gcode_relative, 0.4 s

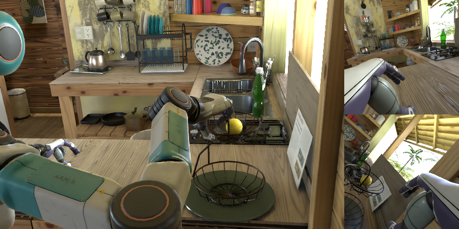R 571 -223 386, 52 9 -85, 84 14 53, 63, tips 15 8 122, 24 87 123, 6 87 123, -8 31 78, -18 33 70. L 368 390 120, 62 -14 -77, -61 -71 -36, 56, tips 15 -12 122, 24 -83 123, 6 -83 123, -9 -31 78, -19 -32 70. Camera -30 -884 757, 53 77 -35, 81 -58 -6

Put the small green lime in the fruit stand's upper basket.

T1 G91 G1 X0.0 Y0.0 Z0.0 A0.0 B0.0 C0.0 S63.3
T2 G91 G1 X-28.8 Y40.8 Z-38.3 A-5.9 B3.1 C8.8 S55.8
